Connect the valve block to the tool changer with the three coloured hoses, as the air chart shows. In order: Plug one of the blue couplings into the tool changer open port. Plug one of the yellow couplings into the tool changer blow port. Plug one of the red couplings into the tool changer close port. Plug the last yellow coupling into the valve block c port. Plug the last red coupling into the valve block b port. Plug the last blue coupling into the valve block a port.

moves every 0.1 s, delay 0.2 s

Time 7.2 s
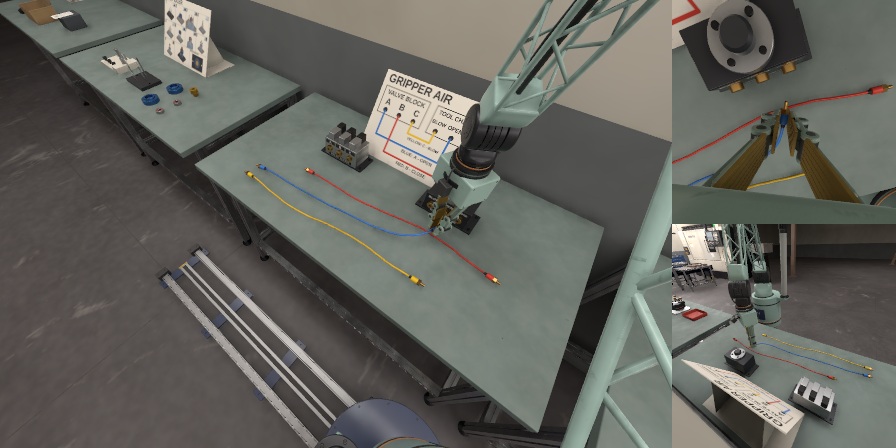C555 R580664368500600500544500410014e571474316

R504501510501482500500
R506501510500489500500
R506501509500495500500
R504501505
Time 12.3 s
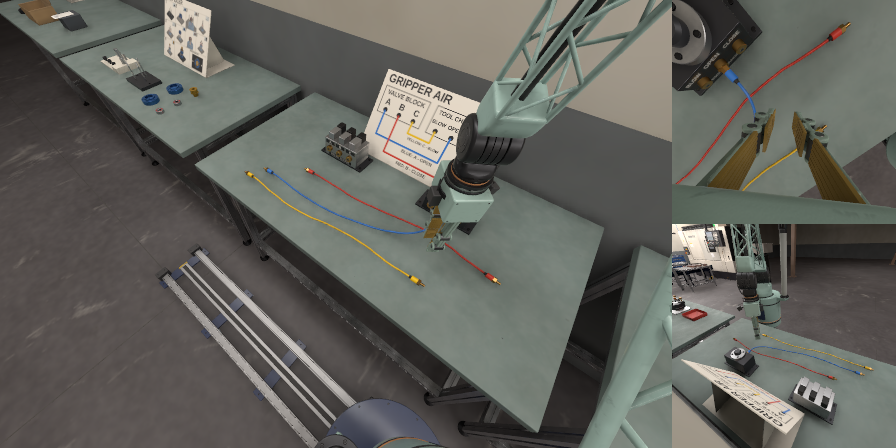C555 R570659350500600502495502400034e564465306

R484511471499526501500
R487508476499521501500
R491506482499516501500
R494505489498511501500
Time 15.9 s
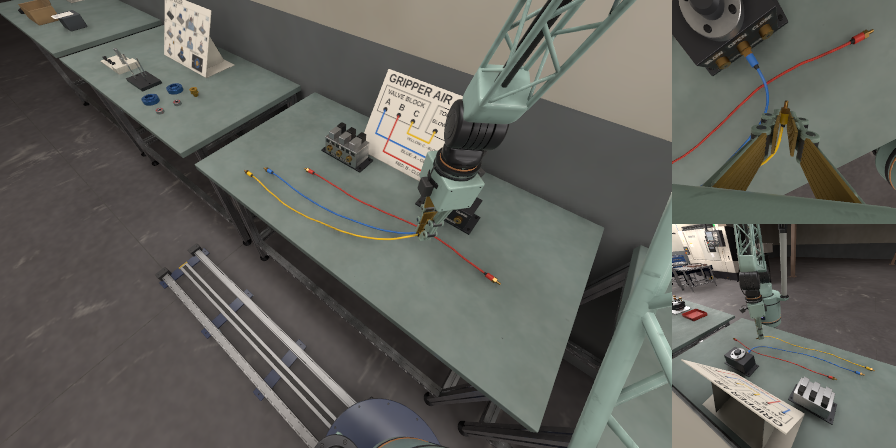C555 R567657360499600498524498403014e562467309

R507502532502472499500
R507503527502478499500
R506510519502484500500
R506517514502490500500
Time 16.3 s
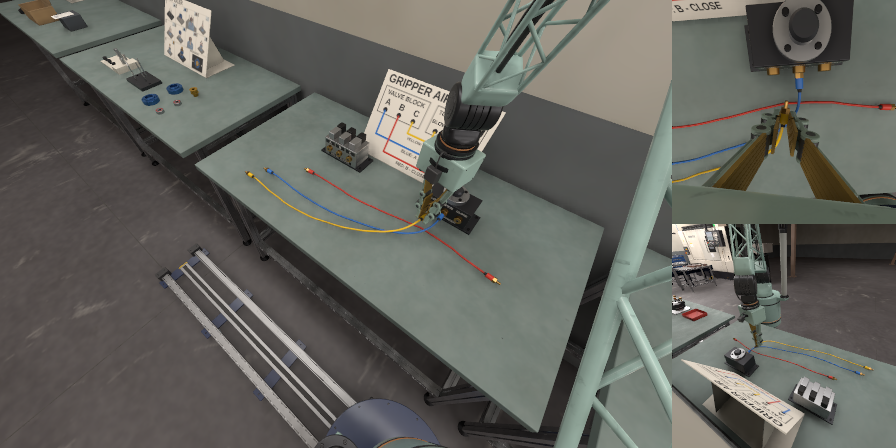C555 R571658376500600498565499424014e564473315

R504518509
R503512504501499499500
R501505501
hold
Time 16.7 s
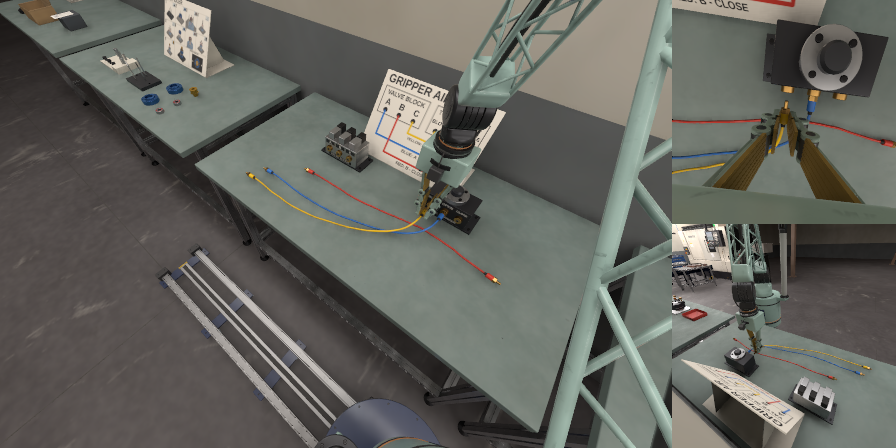C555 R573664382500600499576499435014e566479321

hold
hold
R503500503
R505500506500500501500
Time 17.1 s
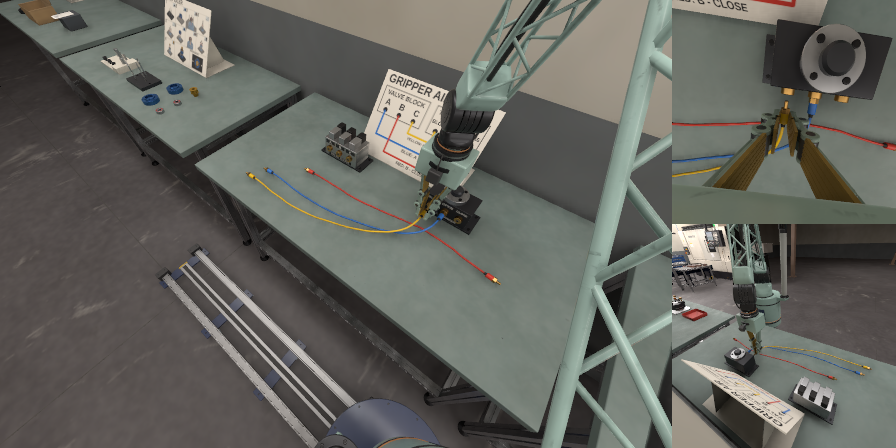C555 R573665383501600500576499436014e566479322

R507501508
R507501508
R506500508
R507500509
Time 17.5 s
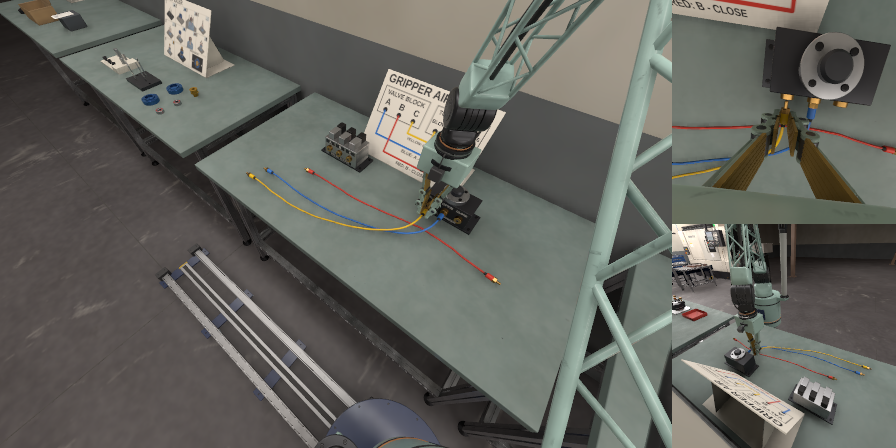C555 R575665385500600499577500436014e567480323

R507500509
R507501509
hold
hold
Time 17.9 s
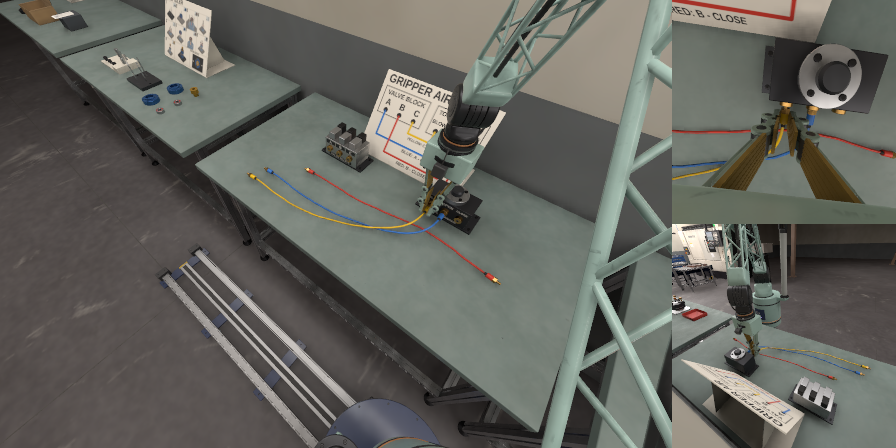C555 R577665387499600498576500436014e569482324

R502501502
R500500500
R499500499
R498500498
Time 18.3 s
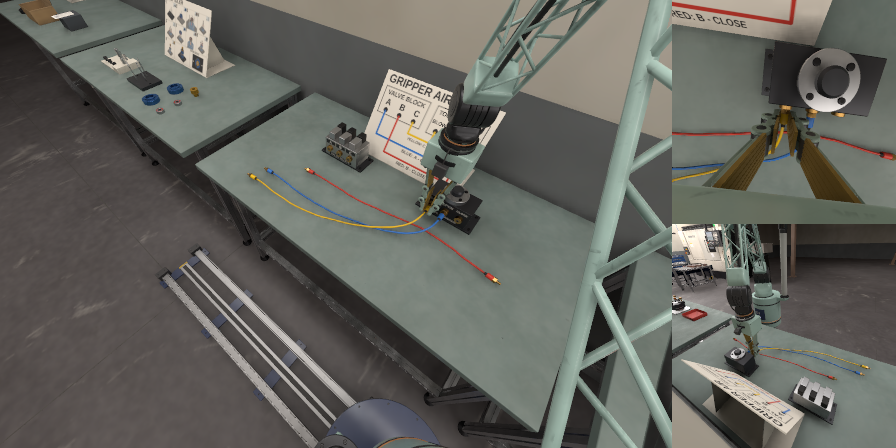C555 R578665388500600499577500436014e569482324

hold
R499500498500500500500
hold
hold
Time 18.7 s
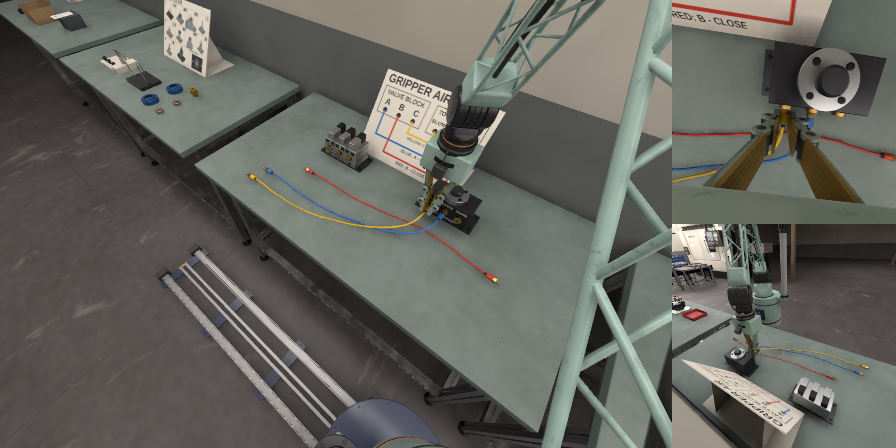C555 R577665387500600500577500436014e568481324

R500500500500500500500
hold
hold
hold
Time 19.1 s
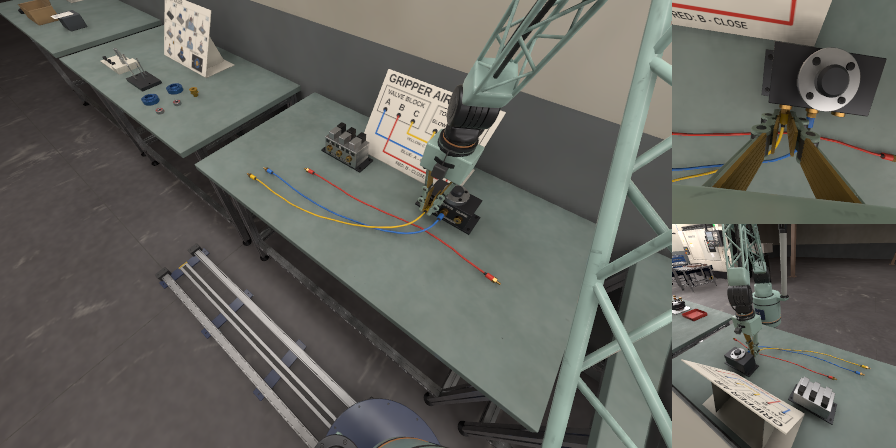C555 R577665387500600501577500436014e568481324

R499500500500500500520
hold
hold
R500500500
hold
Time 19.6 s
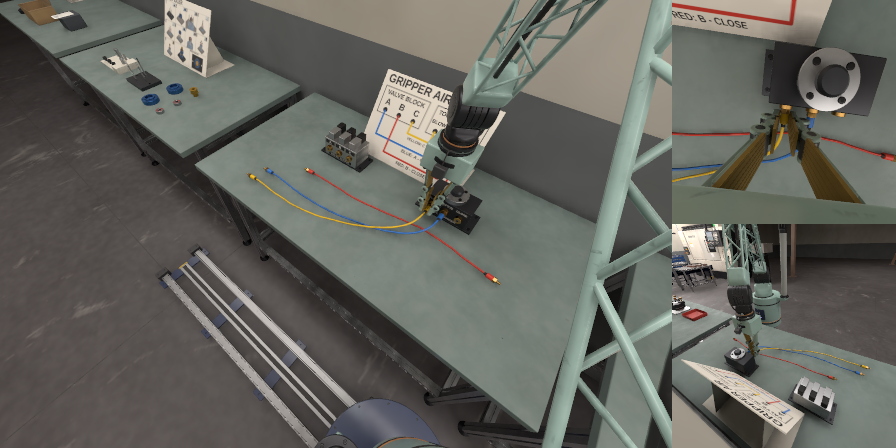C555 R577665387500600501577501436022e568481324

R500494499
R499488498499500500500
R501481495499502500500
R504479493500505500500
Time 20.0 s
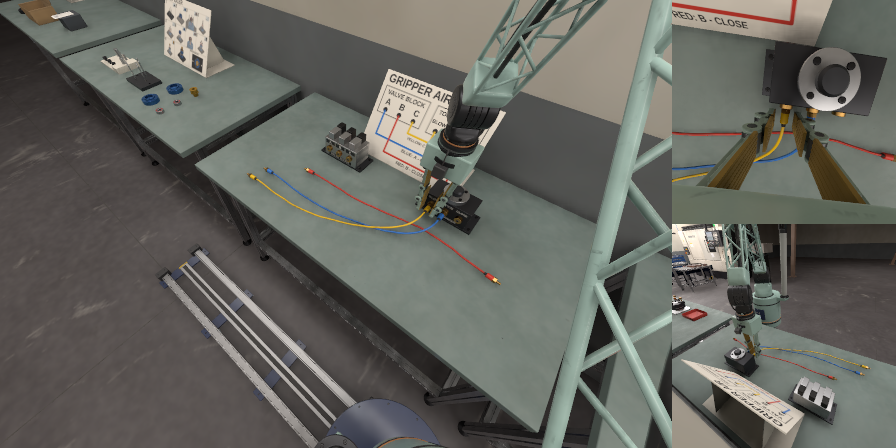C555 R577664387500600501577501436034e568481323

R510485486500513500500
R516495478499520500500
R523505471499527500500
R526507463499532500500
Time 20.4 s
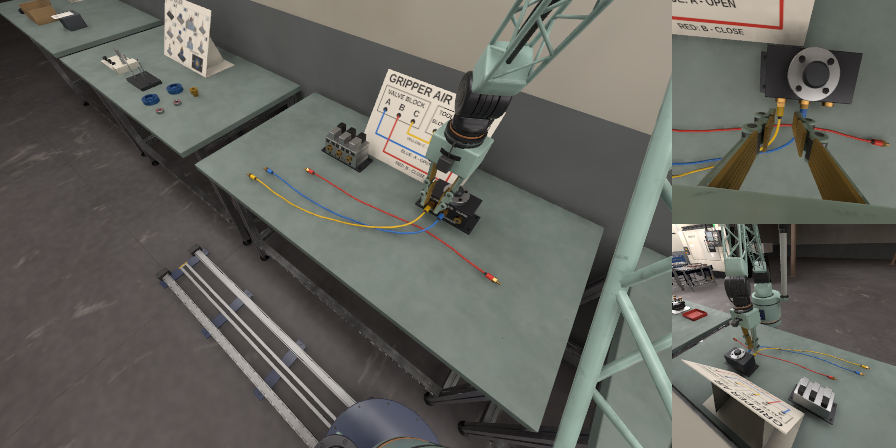C555 R579656384500600501570501429034e569475317

R528508461500534500500
R528509461500535500500
R529508460499535500500
R528508460498535500500
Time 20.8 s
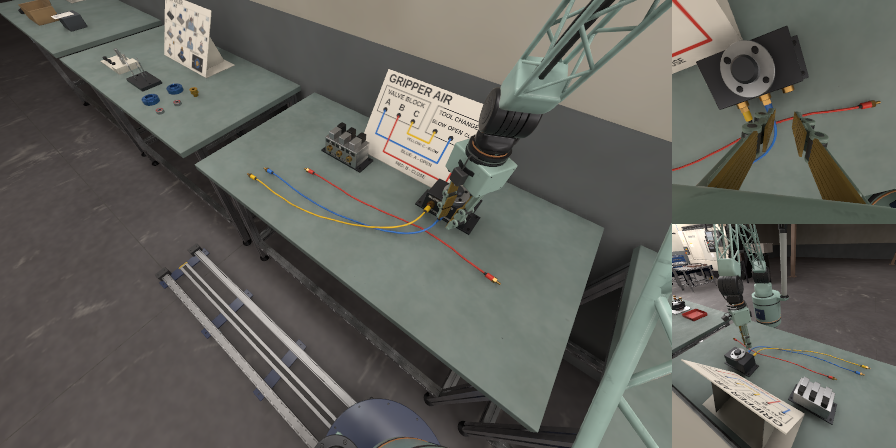C555 R589659370499600501533501406034e576472312

R528509460498535499500
R528508461498534499500
R527508463499533499500
R525508466499531499500
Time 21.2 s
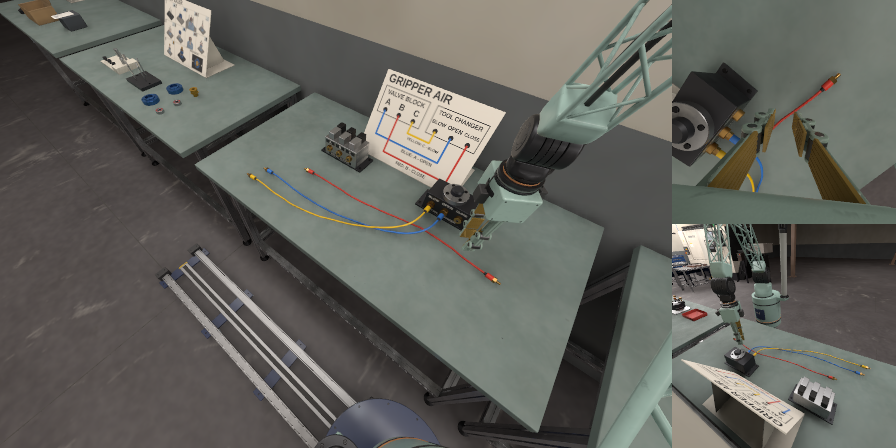C555 R601663353499600501482501402034e586470307

R520506470498525499500
R516505476498520499500
R511504484498514499500
R506503490499509499500
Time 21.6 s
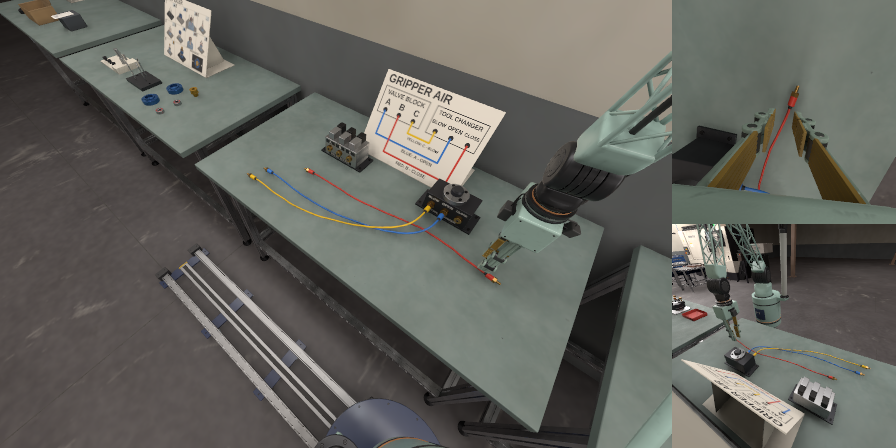C555 R612666339499600501441501419034e596470302

R503501496499504499500
R502500499
hold
hold
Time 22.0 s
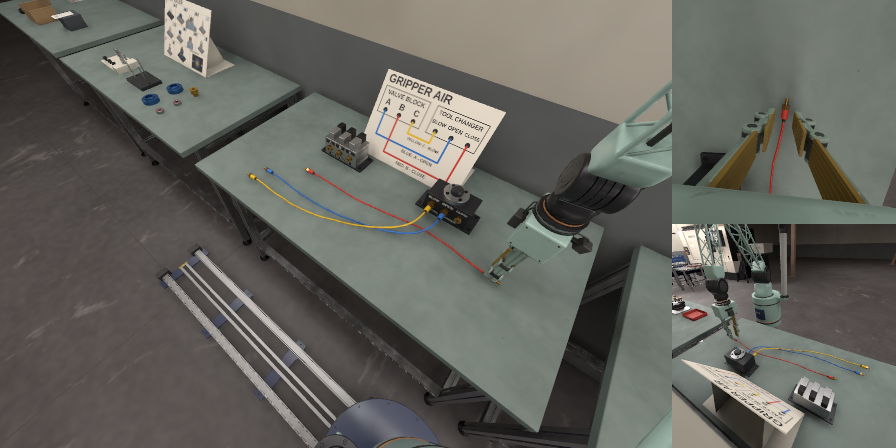C555 R615667334500600501429500429034e599470301

R500504500500500500496
R499509500
R500514500
R500516500
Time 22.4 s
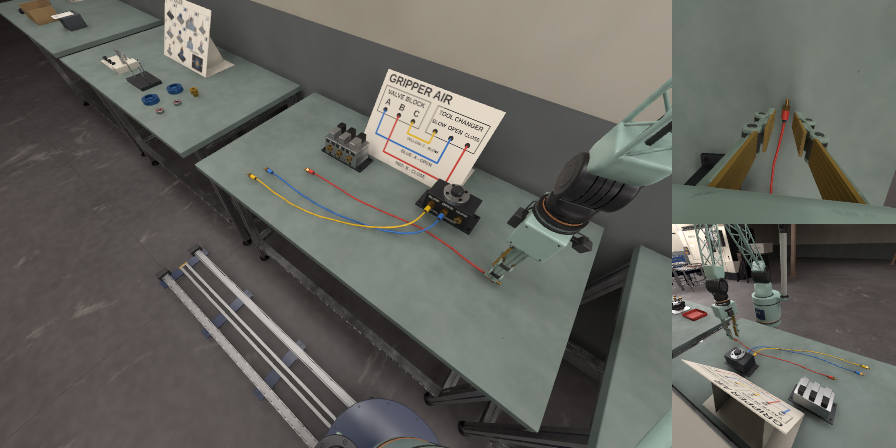C555 R615667334500600500429500429032e599470302

R500514499
R499509499500500500470
R500503500
hold
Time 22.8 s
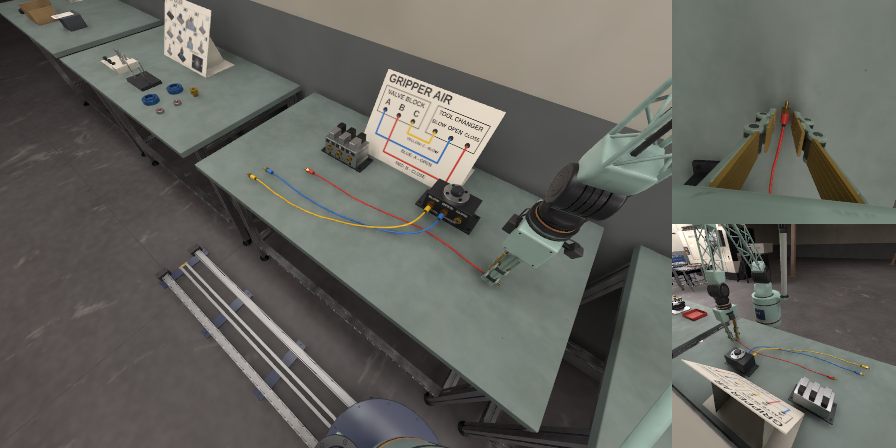C555 R615674333500600500429500429030e601475306

hold
hold
hold
R500494500
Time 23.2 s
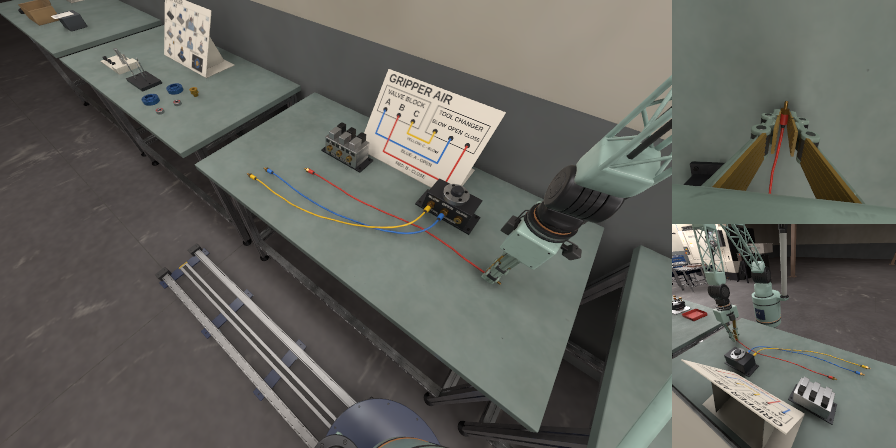C555 R615674334500600500429500429014e602475307

R499486500
R498478502500496500500
R496475506499491500500
R491482511499484500500
R487491515499478500500
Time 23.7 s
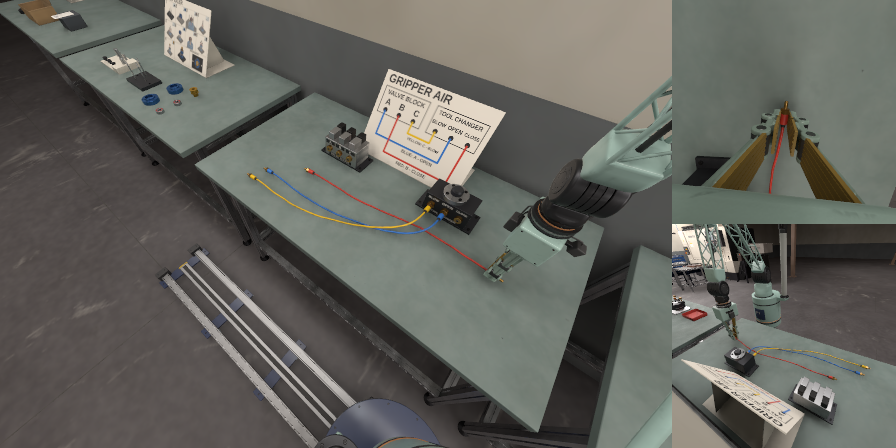C555 R615669334500600501431501428014e599471303

R484499519500471500500
R482500521500466501500
R481500524501464501500
R481501524500465501500
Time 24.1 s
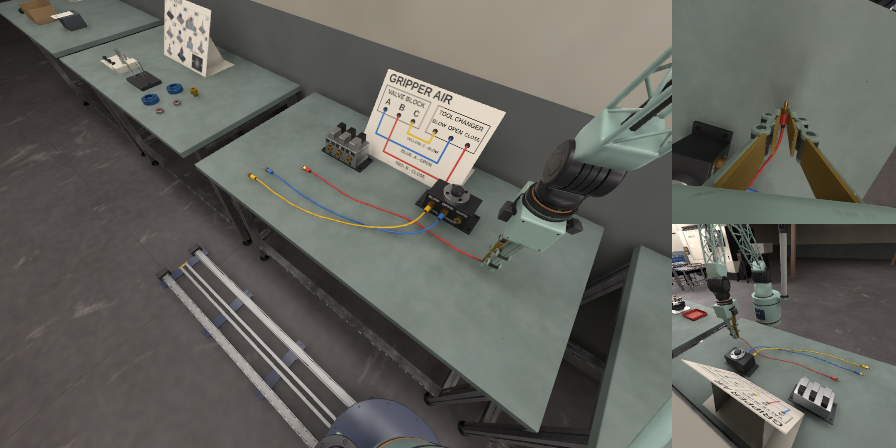C555 R610664339501600499456500410014e593469302

R481501523501465501500
R481501523501465501500
R481500523501465501500
R480500523501465501500
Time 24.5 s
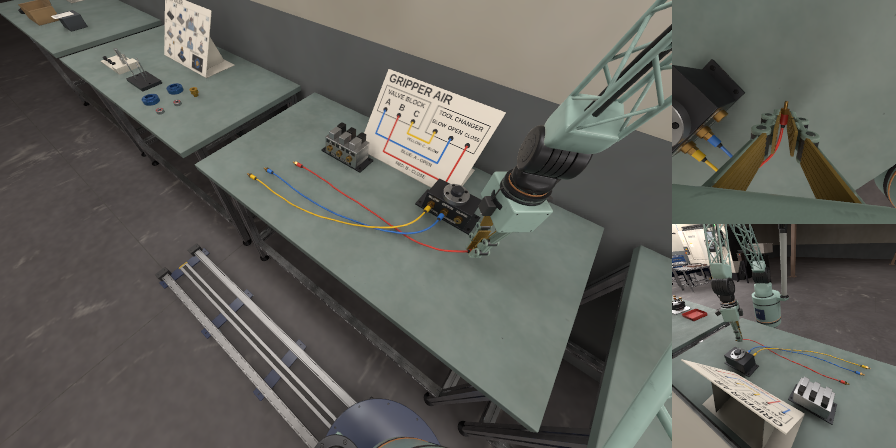C555 R602664349501600499507499400014e587471308

R482500522501467501500
R485500520501471501500
R489501518501476501500
R494502517501481501500
